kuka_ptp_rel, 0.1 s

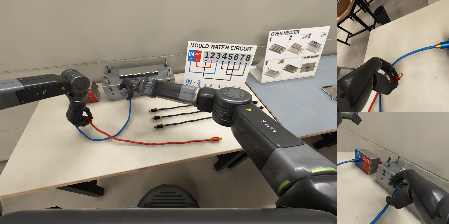R joints 72 -3 -93 58 -137 23 -121, 568 225 90, 10 46 -88, 80 49 34, 34, tips 14 23 125, 24 71 125, 6 72 125, -10 40 66, -21 39 60. L joints 93 56 -114 92 -94 90 -10, 429 387 59, 18 -18 -97, 66 -71 25, 12, tips 15 -33 124, 24 -61 125, 5 -61 125, -10 -42 56, -22 -42 51. Torso joints 363. Base. Head 0 52. Camera 70 3 588, 61 0 -79, 0 -100 0

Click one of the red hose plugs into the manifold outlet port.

L: PTP_REL {A1 -0.16, A2 0.36, A3 0.40, A4 -1.51, A5 -1.01, A6 -2.09, A7 -5.04}
L: GRIP(0.0)
